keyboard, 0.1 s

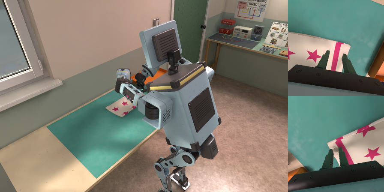R -49 1044 1427, -1 100 1, -82 0 -57, 18. L -175 1016 1493, -1 99 11, 68 -8 73, 40. Base. Camera 1091, -1 58 81, 100 2 0

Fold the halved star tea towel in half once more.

R> f4
